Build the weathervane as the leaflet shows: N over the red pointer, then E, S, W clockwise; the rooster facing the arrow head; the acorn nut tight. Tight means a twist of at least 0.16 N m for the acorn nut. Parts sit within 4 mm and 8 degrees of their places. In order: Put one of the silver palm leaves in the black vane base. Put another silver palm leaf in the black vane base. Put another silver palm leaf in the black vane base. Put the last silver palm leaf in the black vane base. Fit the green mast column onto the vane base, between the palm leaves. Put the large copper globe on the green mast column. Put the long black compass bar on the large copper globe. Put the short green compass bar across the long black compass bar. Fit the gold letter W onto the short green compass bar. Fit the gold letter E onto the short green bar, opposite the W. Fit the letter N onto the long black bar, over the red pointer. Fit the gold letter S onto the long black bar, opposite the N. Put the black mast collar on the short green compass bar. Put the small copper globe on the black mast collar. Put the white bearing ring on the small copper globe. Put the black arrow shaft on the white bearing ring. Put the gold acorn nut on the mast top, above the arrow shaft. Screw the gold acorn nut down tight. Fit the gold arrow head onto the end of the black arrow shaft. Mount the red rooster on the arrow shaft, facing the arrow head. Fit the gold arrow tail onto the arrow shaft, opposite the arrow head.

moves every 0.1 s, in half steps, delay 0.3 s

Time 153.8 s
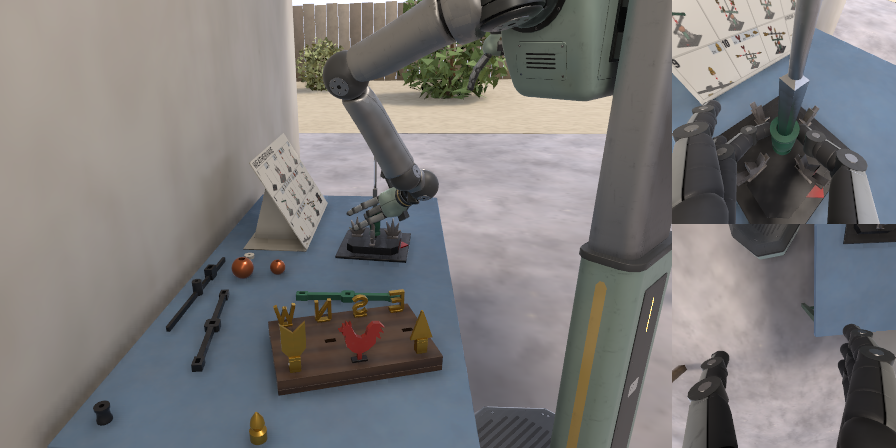C521 R621544649500600500401500516126t500425645i523574647m500574647r477574647e690459629 L525628589455557569584500554024t500521644i523422646m500480646r477423645e504524522

L501506496
L499502497
L499504497
L499506497
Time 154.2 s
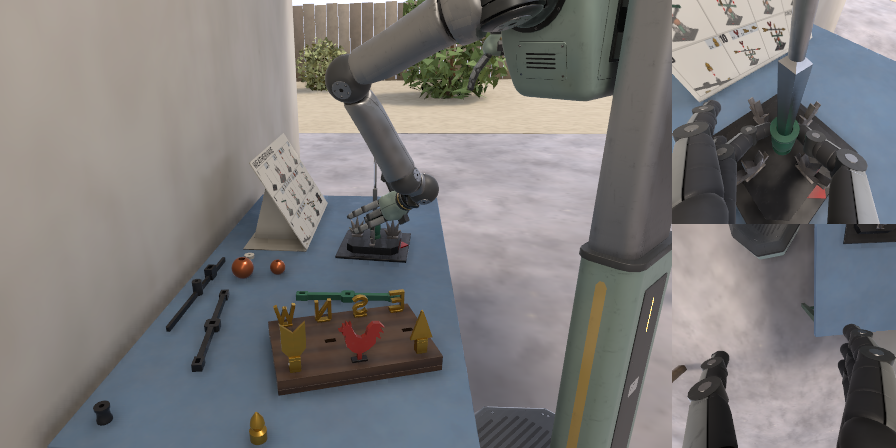C521 R621544649500600500401500517126t500425645i523574647m500574647r477574647e690459629 L525629589455557569584500554024t500521644i523422646m500480646r477423645e505526522

L499498497
hold
hold
hold
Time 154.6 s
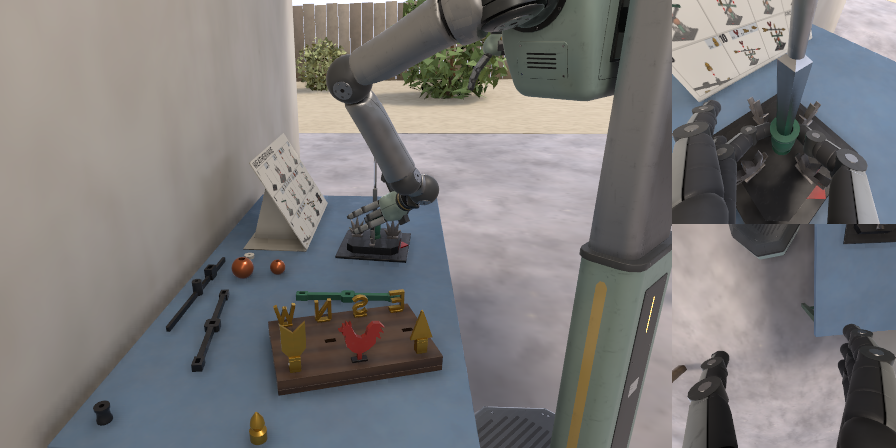C521 R621544649500600500401500516126t500425645i523574647m500574647r477574647e690459629 L525629589455557569584500554024t500521644i523422646m500480646r477423645e505526522

hold
hold
Lt500484494m500527488
Lt500494498m500510497
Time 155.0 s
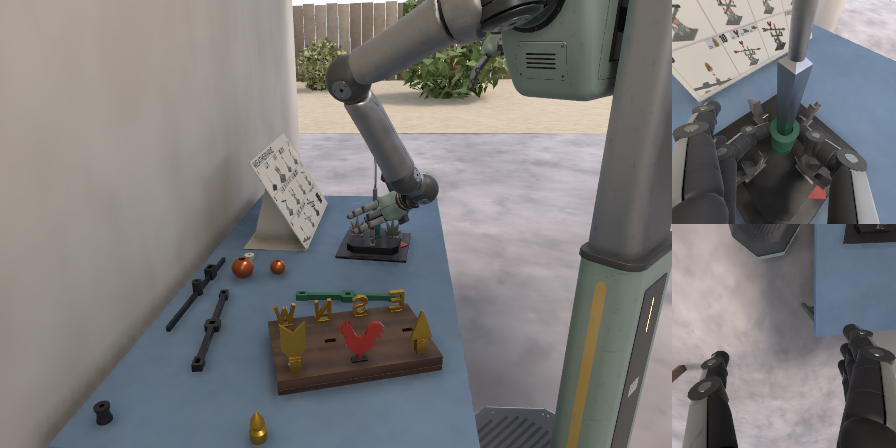C521 R621544649500600500401500516126t500425645i523574647m500574647r477574647e690459629 L525629589455557569584500554024t500521644i523422646m500480646r477423645e505526522

Lt500501500m500500501
Lm500499500
Lt500501500
Lm500500499
Lt500503500m500498500
Lt500507500i500492496m500494500r500492496
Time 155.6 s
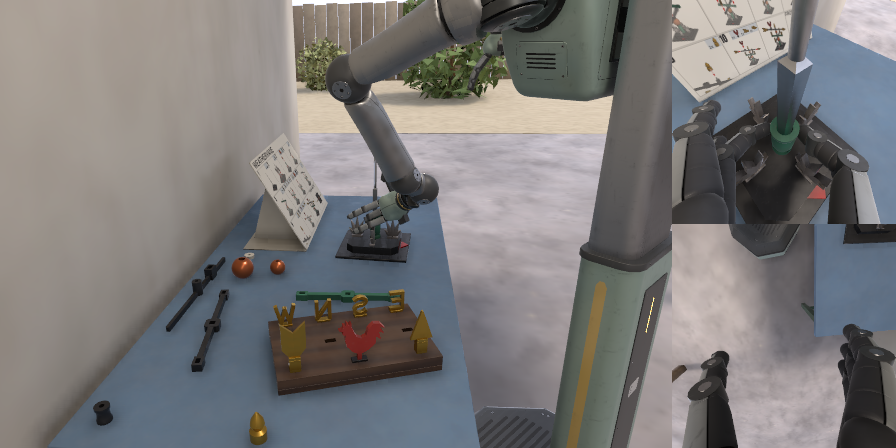C521 R621544649500600500401500516126t500425645i523574647m500574647r477574647e690459629 L525630589455557569584500554028t500524644i523422646m500478646r477423645e505526522

Lt500508500i500486492m500493500r500485492
Lt500505500i500482489m500495500r500484491
Li500484489r500487491
Lt500500501i500489491r500489492
Li500493494r500491493
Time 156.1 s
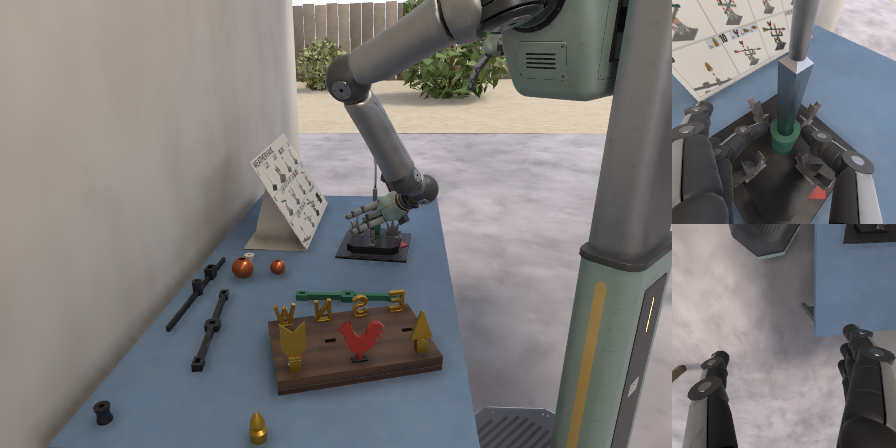C521 R621544649500600500401500516126t500425645i523574647m500574647r477574647e690459629 L525630589455557569584500554041t500530644i523410639m500472646r477410639e505526522

hold
hold
Lr500499499
hold
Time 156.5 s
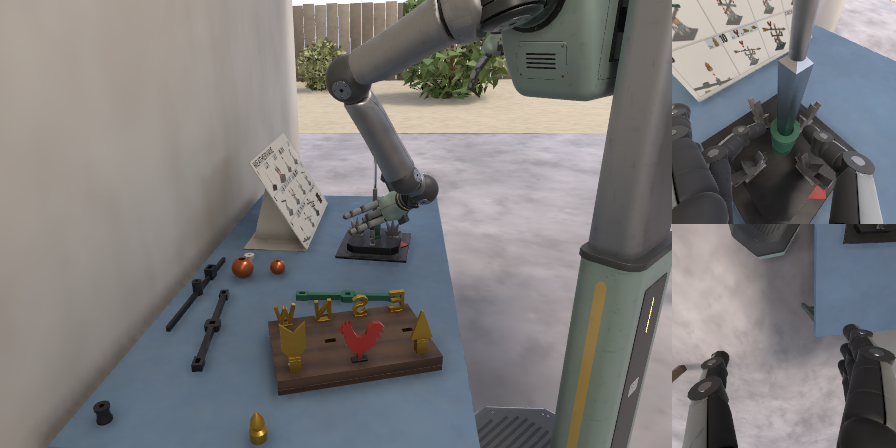C521 R621544649500600500401500516126t500425645i523574647m500574647r477574647e690459629 L525630589455557569584500554042t500531645i523398630m500471646r477398630e505526522

hold
hold
Lr500498498
L499500497
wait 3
L501490496500498500500
L504478495498496499500
L509464492497490497500
L515454486497484497500t500501500m500499501
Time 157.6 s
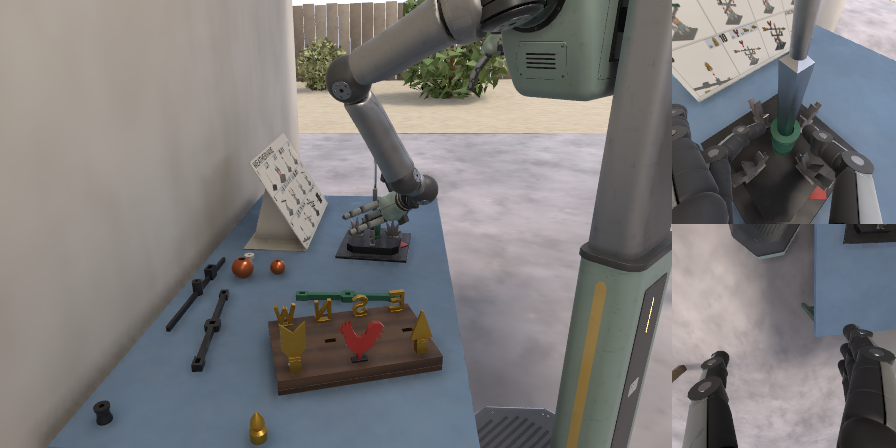C521 R621544649500600500401500516126t500425645i523574647m500574647r477574647e690459629 L524630589455557569584500555042t500531645i523398630m500471646r477399631e505526522

L527454475495478496500e487510473
L539460470495470496500t500502500m500498500e498532466
L535464467495468496500m500499500
L525468460495466494500
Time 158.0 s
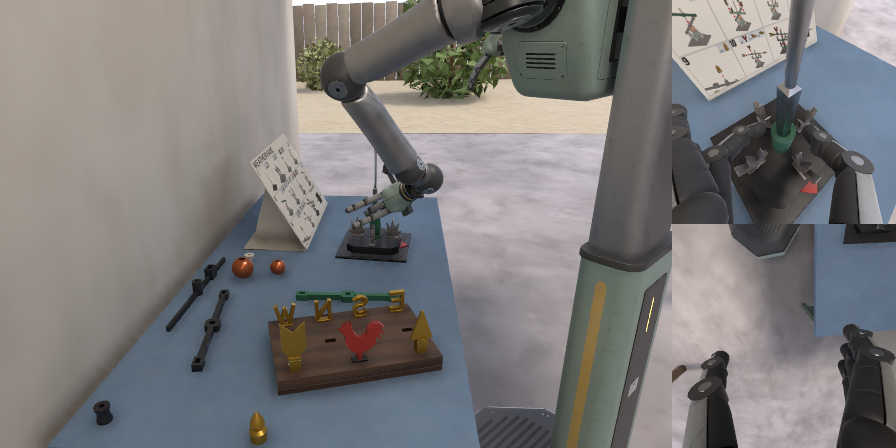C521 R621544649500600500401500516126t500425645i523574647m500574647r477574647e690459629 L527622587450560563578500562043t500531645i523398630m500470647r477399631e501525517

L506474447497466495500t500502500m500498500
L485480439499468497500m500499500e500532446
L471486439499470497500t500503500m500497500e495524442
L457494443498474499500t500501500m500499500e489512448
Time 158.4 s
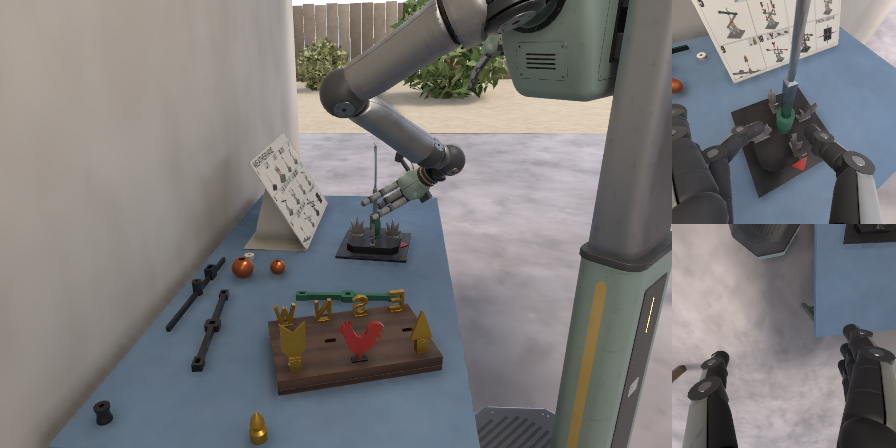C521 R621544649500600500401500516126t500425645i523574647m500574647r477574647e690459628 L533614579439565547561500579045t500532645i523398630m500469647r477399631e502535507

L447498448498478499500t500503500m500497500e483500453
L438500456497482501500t500502500m500499500e481492452
L432502462499486502500t500504500m500496500
L430504468499490504500t500501500m500499500
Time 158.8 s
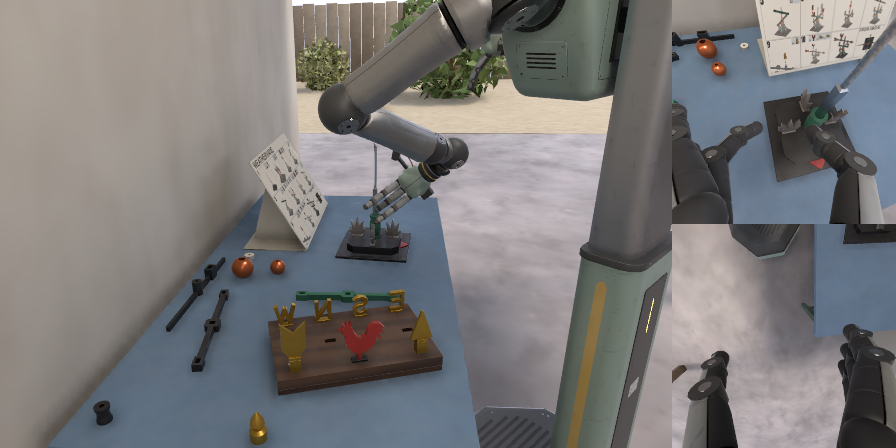C521 R621545649500600500401500516126t500425645i523574647m500574647r477574647e690459629 L526612566432566532543501590049t500534645i523398630m500467647r477399631e499538496

L427504473499494504500t500504500m500497500
L426504475499494504500t500502500m500499500
L428504476499494504500t500504500m500497500
L428506476497496503500t500501500m500499500
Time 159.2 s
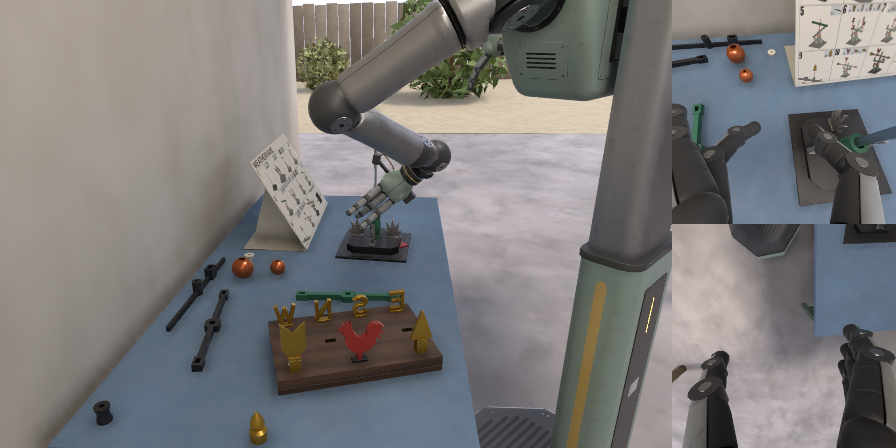C521 R621544649500600500401500517126t500425645i523574647m500574647r477574647e690459629 L511613559428565524534502594054t500536645i523398630m500465647r477399631e495534486

L426506475497496503500t500503500m500496500
L426506475499494504500t500501500m500498500
L429506480499494504500t500503500m500497500
L430508482t500502500m500499500
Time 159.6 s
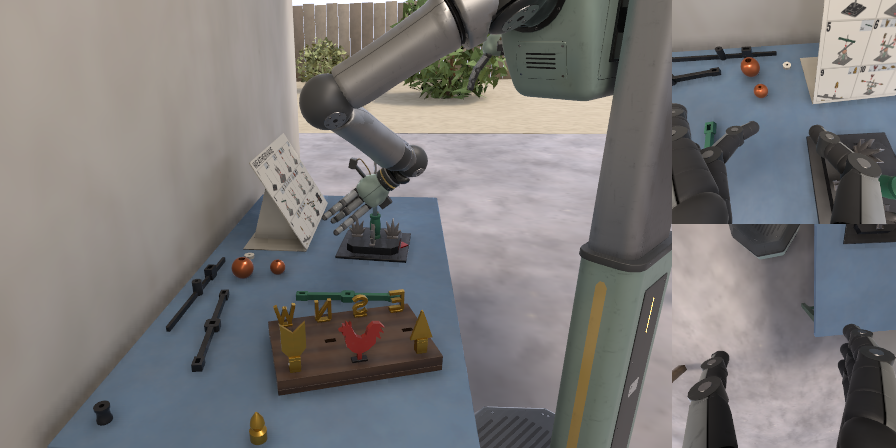C521 R621544649500600500401500516126t500425645i523574647m500574647r477574647e690459629 L495614554426564520530505595058t500539645i523398630m500463647r477399631e493531477

L429508478497496503500t500503500m500497500
L434508477497496503500t500502500m500499500
L429508478499496504500t500503500m500497500e495490488
L429510480499496504500t500502500m500498500e496490492
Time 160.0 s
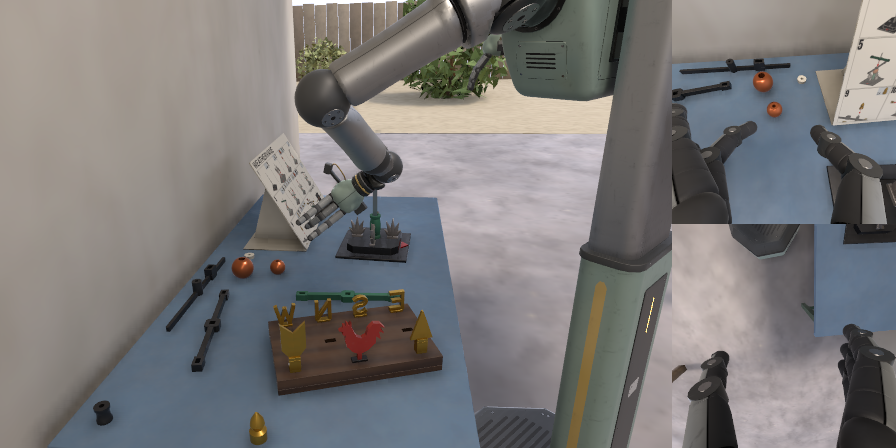C521 R621544649500600500401500516126t500425645i523574647m500574647r477574647e690459629 L479616550424562517527507596063t500541645i523398630m500461647r477399631e492529471

L428514482499494502500t500503500m500497500e499496496
L430522482497496501500t500502500e502502501
L434530490497498501500t500502500m500498500
L437540495499498502500
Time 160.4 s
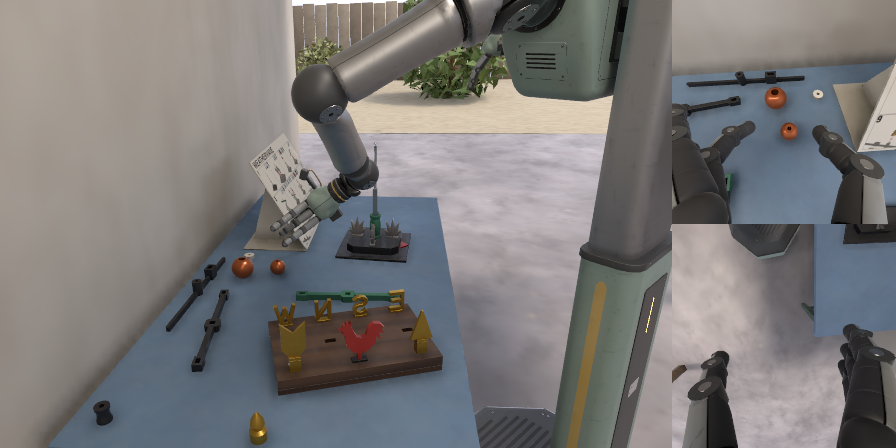C521 R621544649500600500401500516126t500425645i523574647m500574647r477574647e690459629 L463618545421561513523509597068t500543645i523398630m500458647r477399631e491527469

L446548500
L451554504
L461552505
L469546505
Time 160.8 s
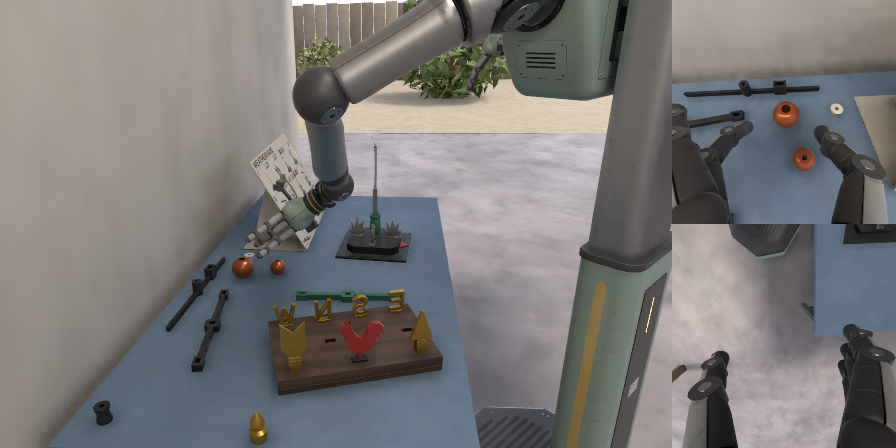C521 R621544649500600500401500516126t500425645i523574647m500574647r477574647e690459629 L448626543420560510521511597071t500545645i523398630m500456647r477399630e492529473

L478530504
L487516502
L496506501
hold
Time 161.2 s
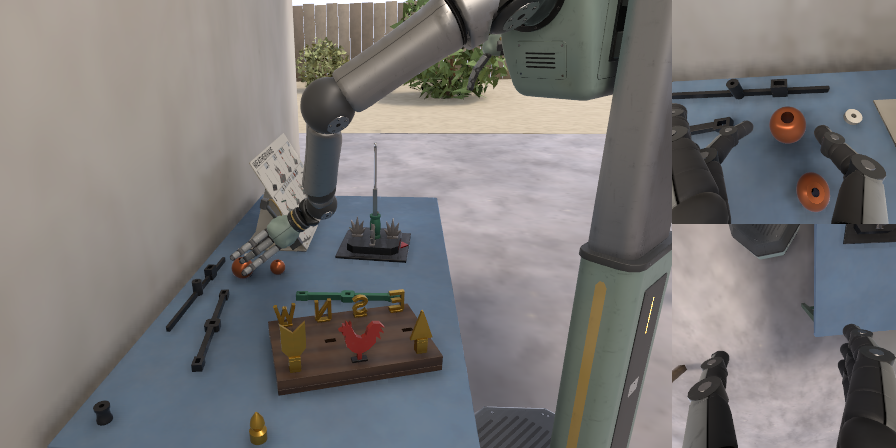C521 R621544649500600500401500516126t500425645i523574647m500574647r477574647e690459629 L439637545420560511521511597072t500545645i523398630m500456647r477399630e495535480

hold
hold
hold
hold
